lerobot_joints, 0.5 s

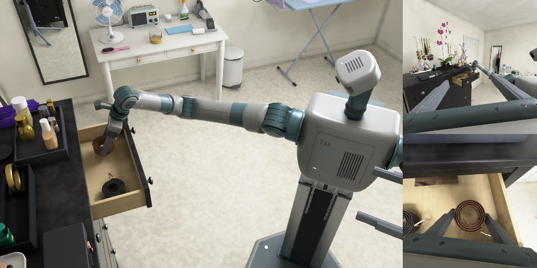R joints -33 68 70 96 -127 104 33, 326 -870 61, 23 -40 -89, -86 -51 0, 89. L joints 68 34 -17 116 -56 68 -2, 458 71 397, -13 -99 -7, -98 12 15, 128. Torso joints 847. Camera 1119 -62 1085, -67 -31 -67, -42 91 0
{"right_j1.pos": -32.6, "right_j2.pos": 67.9, "right_j3.pos": 70.4, "right_j4.pos": 96.1, "right_j5.pos": -126.7, "right_j6.pos": 103.8, "right_j7.pos": 33.4, "right_grip.pos": 70, "left_j1.pos": 68.2, "left_j2.pos": 33.7, "left_j3.pos": -16.7, "left_j4.pos": 115.8, "left_j5.pos": -56.3, "left_j6.pos": 67.9, "left_j7.pos": -2.2, "left_grip.pos": 100, "t1.pos": 847.5}

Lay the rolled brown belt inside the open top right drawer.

{"right_j1.pos": -32.8, "right_j2.pos": 64.8, "right_j3.pos": 66.9, "right_j4.pos": 96.8, "right_j5.pos": -128.0, "right_j6.pos": 99.6, "right_j7.pos": 34.0, "right_grip.pos": 62, "left_j1.pos": 68.2, "left_j2.pos": 33.7, "left_j3.pos": -16.7, "left_j4.pos": 115.8, "left_j5.pos": -56.3, "left_j6.pos": 68.0, "left_j7.pos": -2.3, "left_grip.pos": 100, "t1.pos": 847.6}
